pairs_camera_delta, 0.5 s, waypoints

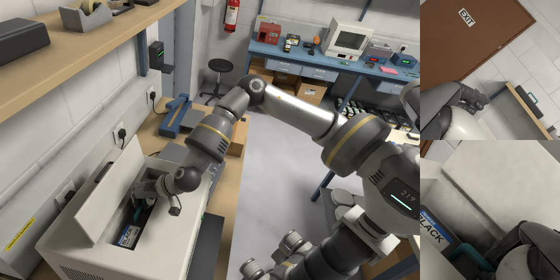R -210 201 709, -33 69 64, -94 -31 -15, 1, tips 13 30 105, 18 45 106, 3 43 105, -11 44 102, -24 44 92. L 254 153 281, -51 -67 55, 85 -30 42, 81, tips 13 10 103, 18 -89 104, 3 -89 105, -11 -90 102, -24 -88 86. Camera 1781, 12 -74 -66

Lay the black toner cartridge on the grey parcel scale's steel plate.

R: position x=+6 y=-33 z=-29 grip=-1 thumb thumb_x=+6 thumb_y=+42 thumb_z=-25 index index_x=-1 index_y=-20 index_z=-13 middle middle_x=+1 middle_y=-9 middle_z=-7 ring ring_x=+2 ring_y=-10 ring_z=-3 little little_x=+1 little_y=-5 little_z=-1 | L: position x=+0 y=+0 z=+0
